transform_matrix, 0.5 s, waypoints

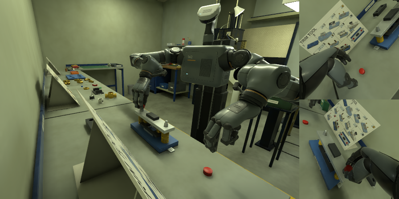R 559 -39 982, 1 0 -100, 93 36 1, 17, tips 16 31 122, 25 65 124, 6 65 124, -13 42 57. L 581 354 978, -1 0 -100, -91 41 1, 63, tips 17 -7 124, 27 -86 125, 6 -86 125, -13 -40 66. Base. Camera 998 480 1232, -65 -69 -31, -73 68 2
right matrix: -0.362 0.932 0.014 0.559 0.932 0.362 0.004 -0.039 -0.001 0.015 -1.000 0.982; gripper: 0.017; thumb: 0.016 0.031 0.122; index: 0.025 0.065 0.124; middle: 0.006 0.065 0.124; ring: -0.013 0.042 0.057
left matrix: -0.413 -0.911 -0.006 0.581 -0.911 0.413 0.001 0.354 0.002 0.006 -1.000 0.978; gripper: 0.063; thumb: 0.017 -0.007 0.124; index: 0.027 -0.086 0.125; middle: 0.006 -0.086 0.125; ring: -0.013 -0.040 0.066
base: 0.000 0.000 0.000

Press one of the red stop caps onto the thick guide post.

right matrix: -0.361 0.932 0.009 0.559 0.932 0.361 0.003 -0.039 0.000 0.010 -1.000 0.970; gripper: 0.002; thumb: 0.020 0.065 0.108; index: 0.024 0.047 0.118; middle: 0.006 0.047 0.116; ring: -0.013 0.043 0.057
left matrix: -0.413 -0.911 -0.007 0.581 -0.911 0.413 0.001 0.354 0.002 0.007 -1.000 0.978; gripper: 0.062; thumb: 0.017 -0.006 0.124; index: 0.027 -0.087 0.125
